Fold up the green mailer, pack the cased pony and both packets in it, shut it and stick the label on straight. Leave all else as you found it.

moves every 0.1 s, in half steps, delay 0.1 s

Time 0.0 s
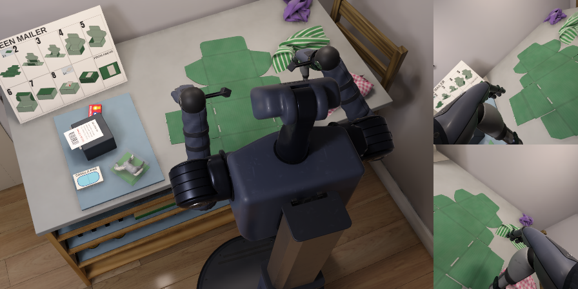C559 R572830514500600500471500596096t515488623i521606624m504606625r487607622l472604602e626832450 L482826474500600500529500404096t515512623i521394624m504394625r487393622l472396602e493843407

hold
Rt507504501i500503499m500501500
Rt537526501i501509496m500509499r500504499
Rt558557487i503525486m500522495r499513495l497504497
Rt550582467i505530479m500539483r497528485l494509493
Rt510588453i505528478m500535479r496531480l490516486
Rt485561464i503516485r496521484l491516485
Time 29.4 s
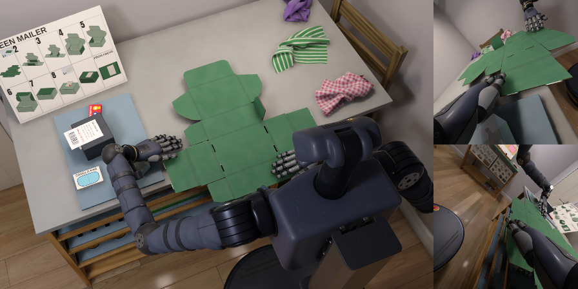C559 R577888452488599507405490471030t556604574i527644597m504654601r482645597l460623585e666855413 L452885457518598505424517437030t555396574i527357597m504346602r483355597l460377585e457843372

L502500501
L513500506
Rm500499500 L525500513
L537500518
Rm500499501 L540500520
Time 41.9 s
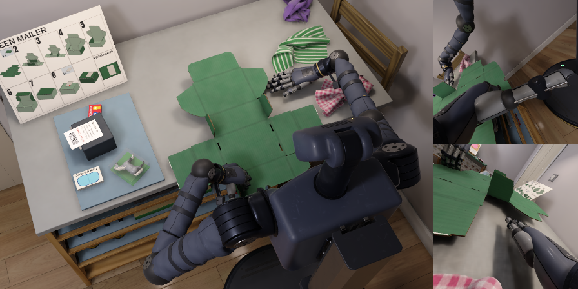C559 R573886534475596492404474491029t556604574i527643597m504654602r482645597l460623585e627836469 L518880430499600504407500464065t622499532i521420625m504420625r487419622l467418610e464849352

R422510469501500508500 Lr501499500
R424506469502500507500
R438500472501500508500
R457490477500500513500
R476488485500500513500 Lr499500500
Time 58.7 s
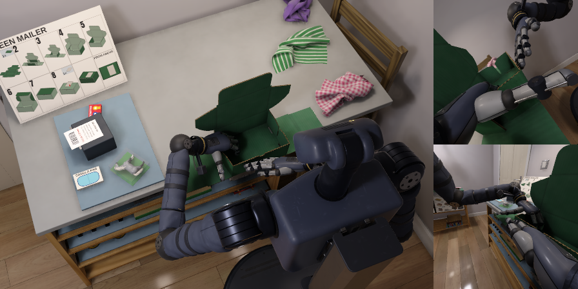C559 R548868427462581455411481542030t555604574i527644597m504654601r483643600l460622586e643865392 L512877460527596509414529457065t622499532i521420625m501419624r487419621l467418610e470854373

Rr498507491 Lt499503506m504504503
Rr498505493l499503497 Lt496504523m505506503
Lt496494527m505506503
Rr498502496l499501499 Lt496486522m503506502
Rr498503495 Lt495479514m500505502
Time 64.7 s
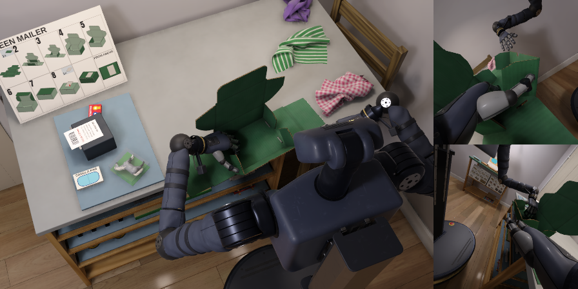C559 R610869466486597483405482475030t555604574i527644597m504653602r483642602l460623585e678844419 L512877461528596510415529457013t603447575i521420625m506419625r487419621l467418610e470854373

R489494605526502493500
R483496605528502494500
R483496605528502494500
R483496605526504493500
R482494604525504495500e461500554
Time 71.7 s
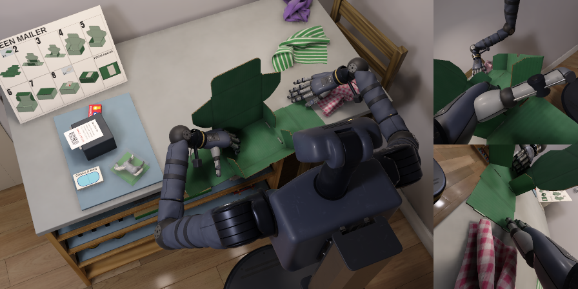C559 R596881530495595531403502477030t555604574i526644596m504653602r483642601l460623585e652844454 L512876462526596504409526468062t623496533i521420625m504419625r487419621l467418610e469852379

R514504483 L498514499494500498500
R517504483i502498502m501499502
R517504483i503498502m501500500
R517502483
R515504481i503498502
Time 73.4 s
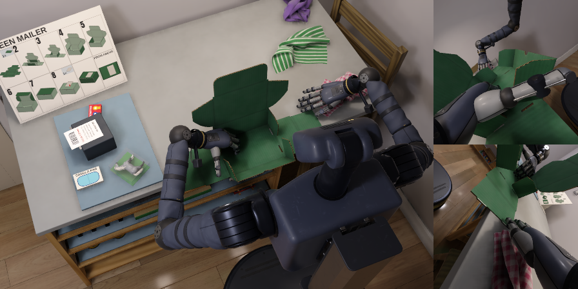C559 R604881520494595530403501477030t555604574i527644596m505653601r483643601l460623585e663845445 L511876462526596504409526468062t623496533i521420625m504419625r487419621l467418610e469852379

R502458507 L498512499
R509452489496502502500i499500500 L498506499
R519460461491504505500i498502498 L498500496494498498500
R530476432487504510500i498502498 L499500494495494496500
R537490411483504512500 L502500491497490497500
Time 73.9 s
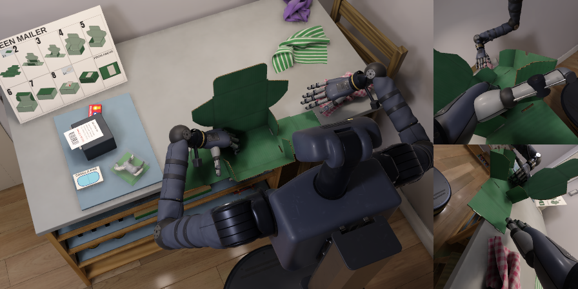C559 R607872515493596526402498479029t555604574i528643598m505653601r483643601l460623585e667842444 L511876462526597503409526466062t623497533i521420625m504419625r487419621l467418610e469852379

R542496402481504513500e549504418 L503500490498488499500
R541496399481506513500 L502502491498490499500
R537496396480506512500 L501510493498494499500
R531496393480504512500 L500516497
R518502393484502513500 L500522497
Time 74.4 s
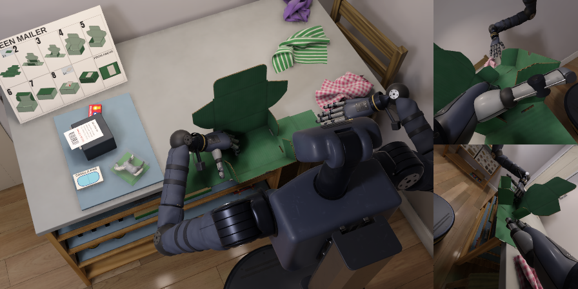C559 R616870490483598513402485484029t555604574i527643597m505653601r483643601l460623585e679842422 L512876460527596505413526459062t623497533i521420625m504419625r487419621l467418610e469853375

R504508394487502510500 L498528499
R486514398488500508500 L498532499
R476516400491498508500r500502497 L497536500m501500500
R475518402491498508500r500500499 L497536500m501501501
R476518403491498508500 Lm501501502
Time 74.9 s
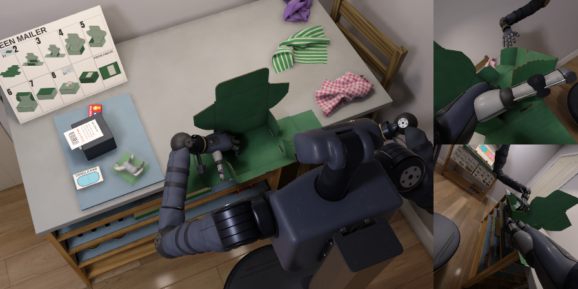C559 R615872458473596502405473487029t555604574i527643597m505653601r483642601l460623585e681843396 L512877460526596509413527460062t623497533i521420625m504419624r487419621l467418610e469853374

R472518405491498508500r500500499 Lm500502503
R465518407489500507500r499504495e471492409 Lm500503503
R453516415484506507500 Lm499504503
R439514429478512505500 L497536497m498504503
R424510445473518504500
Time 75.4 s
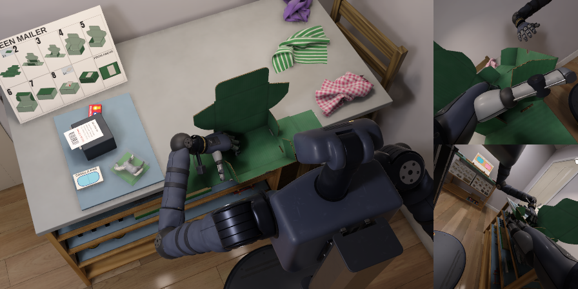C559 R607876434466594495406466491029t555604574i527643597m505653601r483641603l460623585e674841371 L512877460526596510413528460062t623497533i521420625m505420625r487419621l467418610e469854373

R415506456472522503500 Lm498502502
R412506459470524502500e445516460
R415506459470524502500e437516456 Lm499500501
R415506464472522503500e457510470 Lm500499501
R416506473475520502500e475510490 Lm501499501
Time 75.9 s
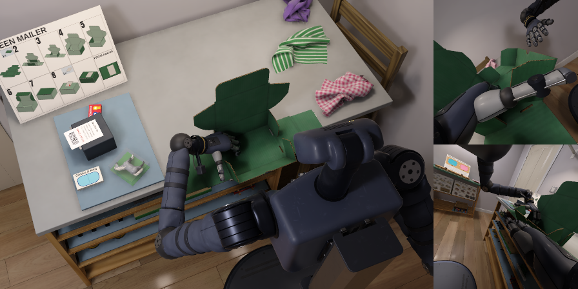C559 R583878418461589477409465521029t555604574i527643597m505653601r482641602l460623585e661844360 L512877460527596509413529460062t623497533i521420625m503420625r487419621l467418610e470854373

R418508490480514502500e482522516
R421508505487508500500e476536532 Lm502500502
R425506516490504500500e476544548 Lm501501502
R428504518493502499500e480544559
R439504517494500501500e485536553 Lm500502503
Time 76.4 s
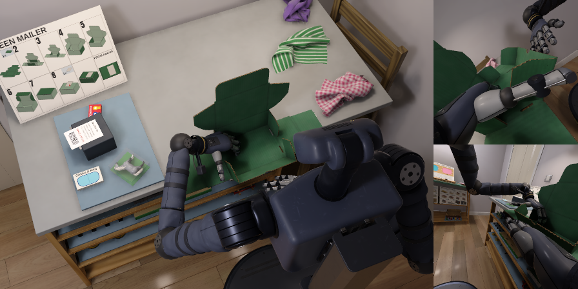C559 R562880417458585468411469534029t555604574i527643597m505653601r482641602l460623585e654851365 L512877460526596510413528460063t623497533i521420625m505419625r487419621l467418610e469853373

R455504514e481524533 Lm499502503
R477504509497502500500e487512513 Lm498503503
Lm497503502
hold
hold
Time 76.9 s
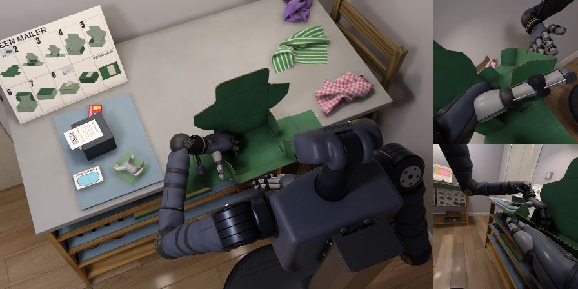C559 R554880418458584466412470536029t555604574i527643597m505653601r482641602l460623585e651857372 L512877460527596509413529460062t623497533i521420625m504420626r487419621l467418610e469854373

Lm499502501
Lm500501501
R495496506497500500500 Lm501501501
R488482508488500498500e500512526 Lm502501501
R483468512484502497500e496518543 Lm502501501
R480462518484504494500
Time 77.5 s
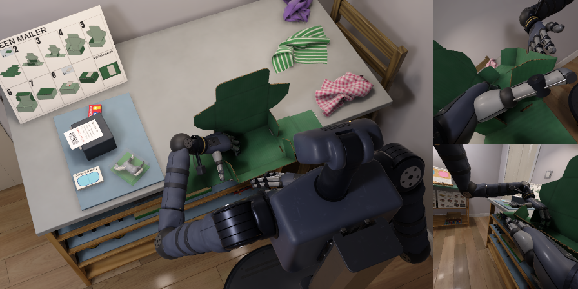C559 R553877418458583462412472537029t555604574i527643597m505653601r482642602l460623585e651858374 L512877460527596510413528460063t623497533i521420625m504419625r487419621l467418610e470854373

R479464522484506494500m500499502 Lm501502502
R481470526488504495500e482520547 Lm500502502
R483478527494504495500m499500500e496516556 Lm499502503
R486482527498504496500m499501499 Lm498503503
R489486522500502497500r500504495 Lm497503503
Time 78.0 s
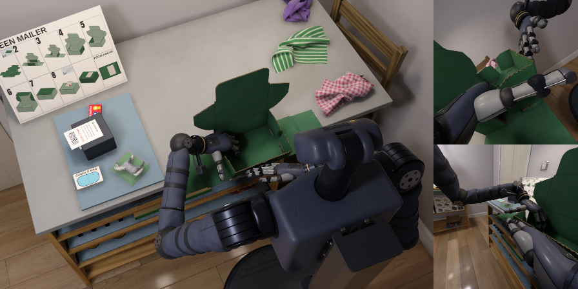C559 R549869423460580456412480544029t555604574i527643597m504652603r483641602l460622587e646863386 L512877460527596510413528460063t623497533i521420625m505420625r487419621l467418610e469854373

R493494515m500501499r500504494l500502498
R495500509r500505494l500502497 Lm498502502
Rr499504493
Rr499505493l500502497 Lm500502501
R491504505r499505492 L497534500m501501501
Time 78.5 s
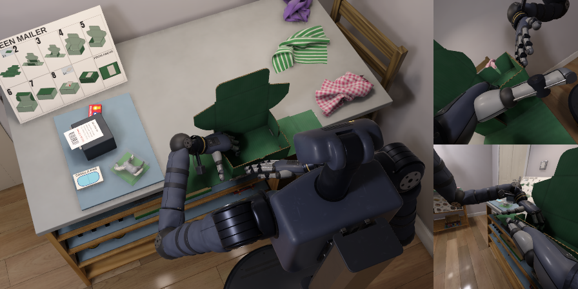C559 R548868424461581456412481544029t555604574i527643597m504653602r483642601l461622586e644865390 L512877460527596509413529460062t623497533i521420625m503420626r487419621l467418610e470854373

R479508501r499505492l500501499 L497530500m502501500
R471512494r499504492e494502511 L497524500m503501500
R466514491r499504492l499501499e502502517 L497520500
R472514493r498504492 L500518500m502501501
R483508502r498505491l499500500 Lm500502501
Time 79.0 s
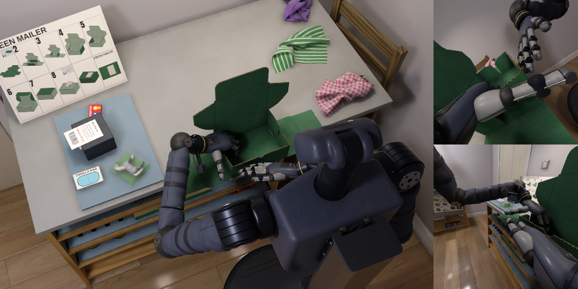C559 R542870422460581456412481544029t555604574i527643597m504653602r483644596l461623585e643865391 L512876460526596508413527459063t622497533i521420625m505419625r487419621l467418610e469853374

R491502508r498503495 L498518499m499502501
R493502512r498503496 Lm498501501
R493502515r497504497 L498518499m497501501
R492502516r497504497
R493502515r496504497l499501499 L498520499
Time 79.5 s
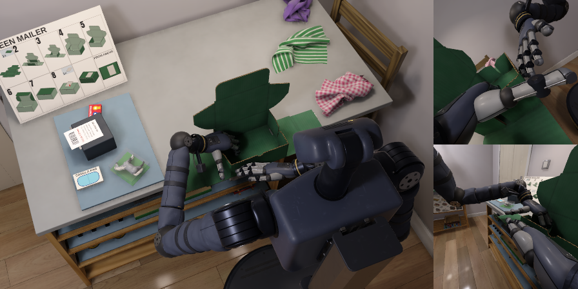C559 R541870424460581456412480544029t555604574i527643597m504653602r484644596l461622586e642866393 L512876460527596507413527459063t622497533i521420625m502419625r487419621l467418610e469853374

Rr495504497 L500524497m502502501
L500528497m504502500
Rr494505495l498503497 L500534497m505502501
Rr494503496 L500536497m505502501
Rr494504495 L499534494m505503502
